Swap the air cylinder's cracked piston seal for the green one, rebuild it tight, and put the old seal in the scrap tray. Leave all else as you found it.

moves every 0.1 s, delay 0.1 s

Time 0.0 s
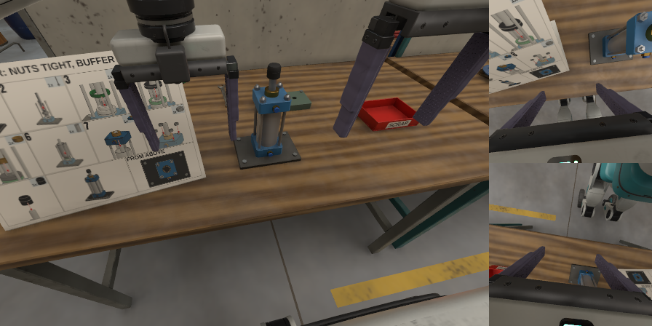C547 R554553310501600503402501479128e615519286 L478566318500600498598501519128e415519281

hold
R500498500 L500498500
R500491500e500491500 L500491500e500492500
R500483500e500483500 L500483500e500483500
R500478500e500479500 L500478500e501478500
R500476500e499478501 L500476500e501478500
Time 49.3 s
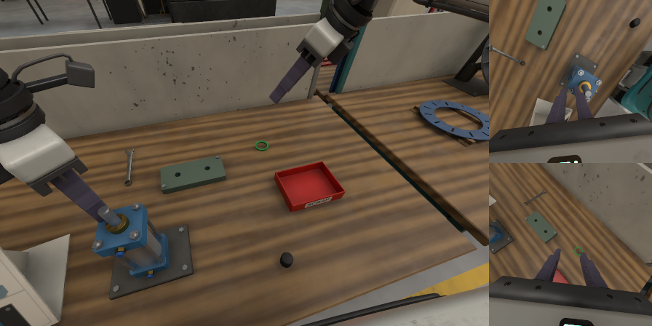C547 R519567359459588525554501584050e606520295 L440580289499600499574500432021e376528251

L500500500500553501500
L500500500500553501500e500504502
L500501500500553500500
L500501500500553500500
L500504500500554500500e500505501
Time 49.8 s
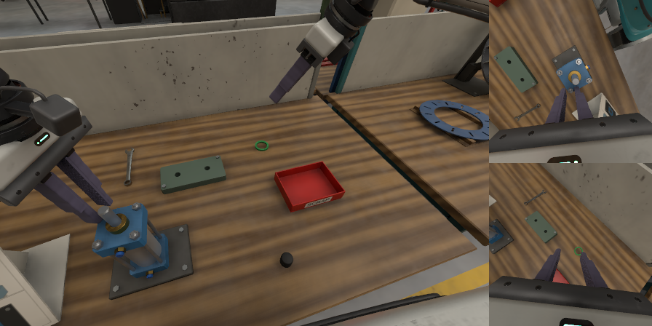C547 R519567359459588525554501584050e606520295 L439580289499600501480500402021e376532252

L500507500500552500500e499506500
L500507500500544500500e499507500
L499506500500534500479e500505500
L499503501500519500500
hold
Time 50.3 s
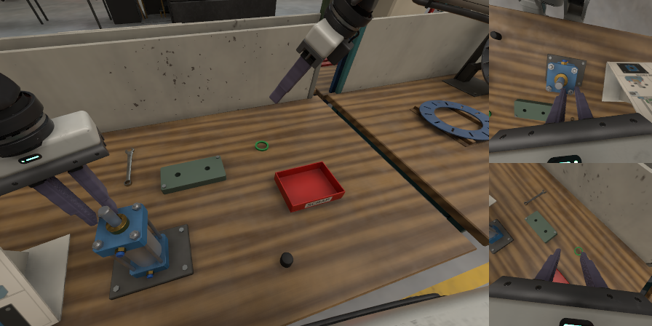C547 R519567359459588525554501584050e606520295 L438584289499600501415500447021e376535252

hold
hold
hold
L500500500500498500500
L500500500500487500500
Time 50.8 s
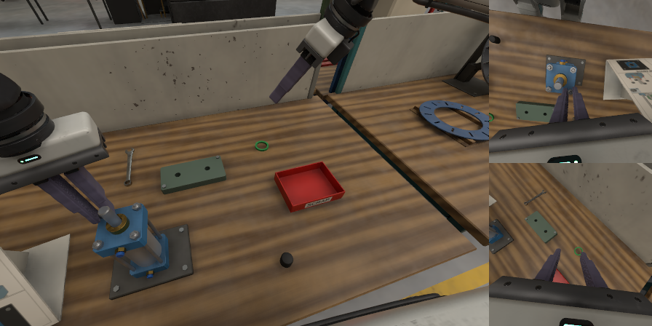C547 R519567359459588525554501584050e606520295 L438584289499600501415500448012e376535252

L500500500500473500500
L500500500500460500500
L501500500500451500500
L501500500500447500500e499494498
L501500500500446500500
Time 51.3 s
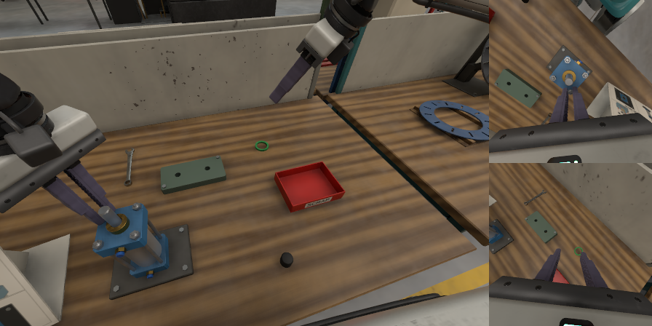C547 R519567359459588525554501584050e606520295 L438584289499600501467500406012e376535252

L501500500500447500500
L500500500500447500500
L500500500500446500500e499493497
L501500500500446500500
L501500501500447500500
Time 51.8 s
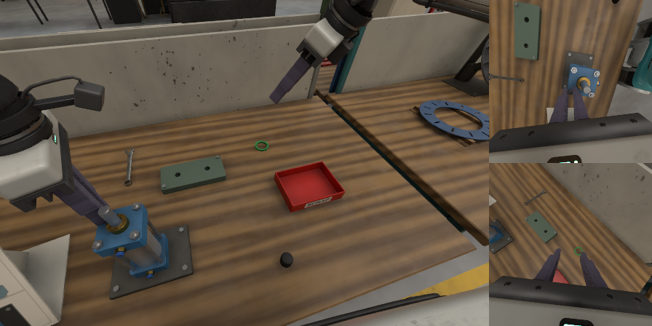C547 R519567359459588525554501584050e606520295 L439584289499600499564500423012e376531251

L501500501500447500500
L500500501500447500500
L500500501500447500500e500494498
L500500501500446500500
L500500501500446500500
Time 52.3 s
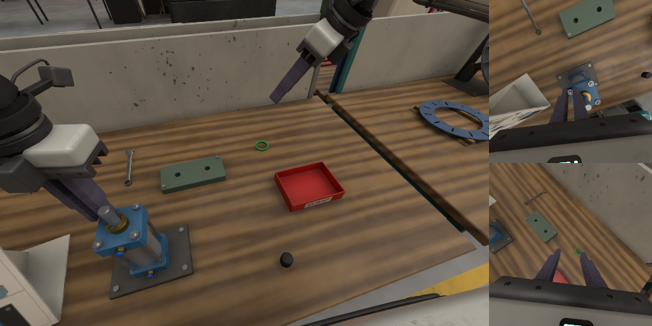C547 R519567359459588525554501584050e606520295 L440583290500600498599500514012e376529250

L499500501500446500500e501492498
L499500501500447500500
L499500501500447501500
L499500501500448501500
L499500500500455500500
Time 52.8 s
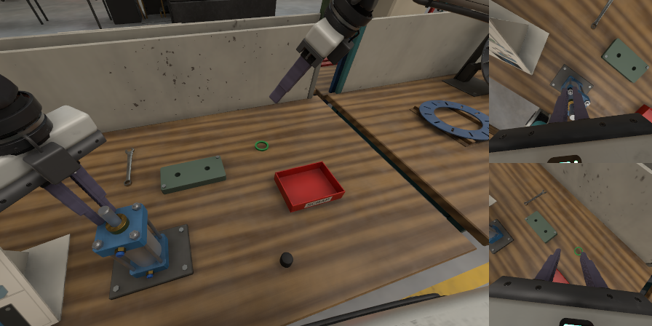C547 R519567359459588525554501584050e606520295 L439583291501600498540501592012e376526249

L499500500500466500515
L499500500500481501509
hold
hold
hold
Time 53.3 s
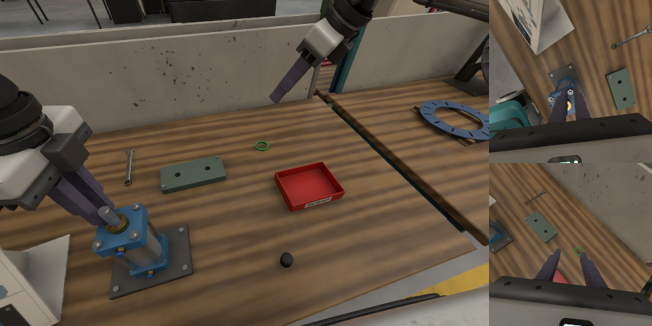C547 R519567359459588525554501584050e606520295 L438583291501600499498501600021e376525249

hold
L500500500500502500500
L500498500500514500500
L500496500500528500500e499499499
L501495500500540500500e500498500
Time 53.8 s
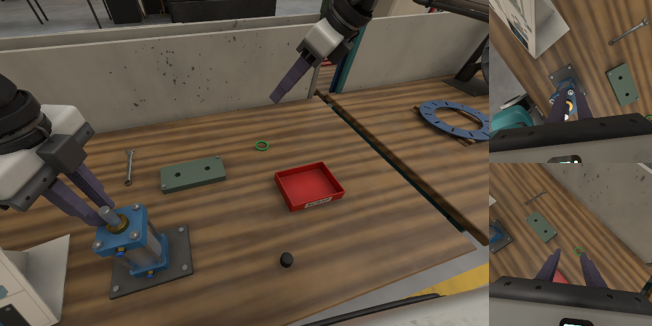C547 R519567359459588525554501584050e606520295 L438583291501600499513501599021e376525249

L501494500500549500500
L500495500500553500500
L499498500500553500500
L500499500500553500500
L500500500500553500500e501503502
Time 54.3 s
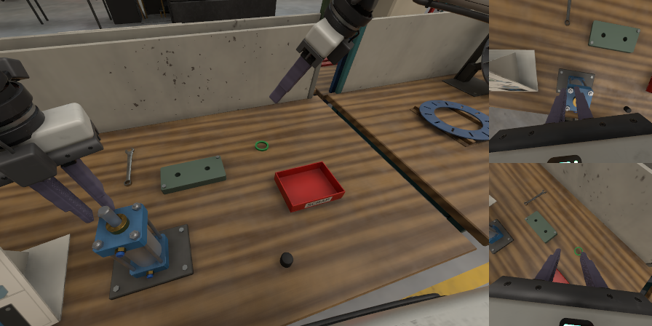C547 R519567359459588525554501584050e606520295 L439581290500600499588500547021e376527250

L500500500500554500500
L500500500500554500500
L500500500500553500500
L500500500500553501500
L500500500500553501500e501501502
